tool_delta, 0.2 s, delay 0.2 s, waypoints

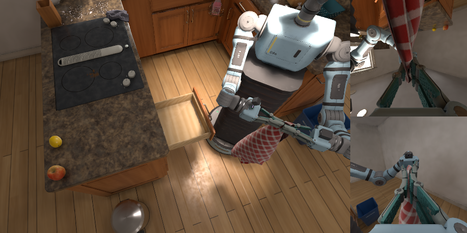R 415 707 320, 89 8 -45, -45 5 -89, 4. L 449 706 300, -89 10 45, -45 0 -89, 11. Camera 1970, 0 90 44, 100 0 0

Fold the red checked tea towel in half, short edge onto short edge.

R500500500500500501502 L499501500499501500501
